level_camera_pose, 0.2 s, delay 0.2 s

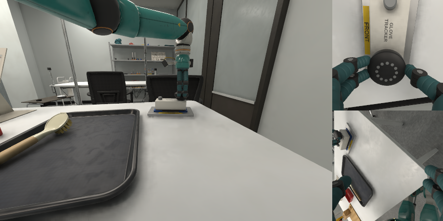R 369 -40 128, -47 77 44, 56 64 -52, 109, tips 0 -64 145, 12 63 146, -12 62 147. L 65 80 520, 0 100 -1, 5 1 100, 48, tips 0 33 145, 12 -32 146, -12 -33 147. Base. Head 22 17. Camera 923, 0 30 95, 100 0 0
R592490282453577544556564448109t500500500i500500500m500500500 L516520380500600499505501600048t500500500i500500500m500500500 B500500500 E500500

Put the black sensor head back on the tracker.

Rm500499500 L516521380500600499505501600034t500484496i500512498m500514497 E501499
